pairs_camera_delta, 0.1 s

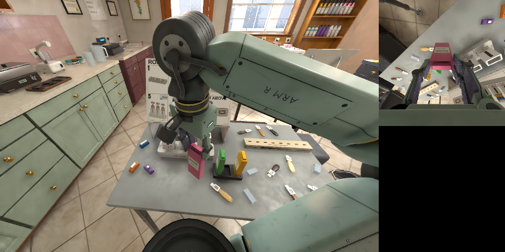R 20 62 347, 10 69 72, -73 -43 52, 49. Base. Camera 537, 0 -76 -65

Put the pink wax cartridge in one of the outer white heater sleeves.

position x=-38 y=-36 z=+21 rotation rx=+0.0 ry=-11.0 rz=-9.4 grip=-10 | base forward=+0 left=+0 turn_left=+0.0
